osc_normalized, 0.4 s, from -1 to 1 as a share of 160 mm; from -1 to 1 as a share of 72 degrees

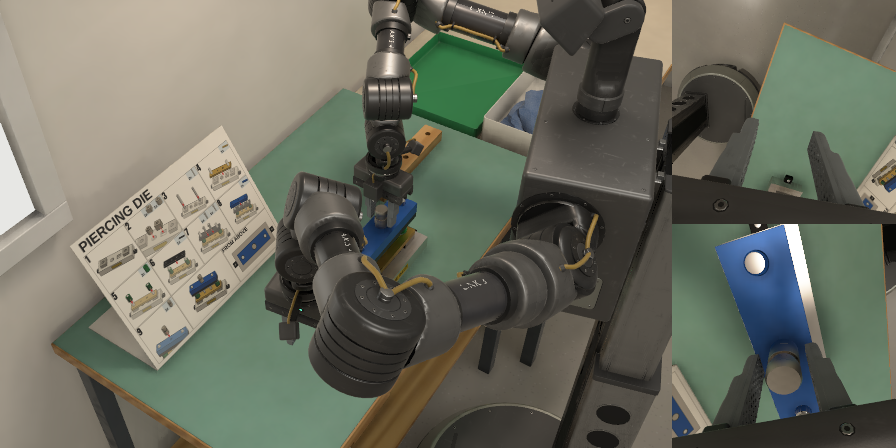R 398 -70 1016, 1 0 -100, -95 31 0, 38. L 389 370 1157, 0 0 -100, 99 -13 0, 45. Base. Camera 105 1038 2119, 24 -67 -70, -95 -32 -2

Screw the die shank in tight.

[-0.001, -0.002, 0.003, 0.000, 0.000, 0.652, 0.30, 0.000, 0.000, 0.000, 0.000, 0.000, 0.000, 0.17, 0.000, 0.000, 0.000]
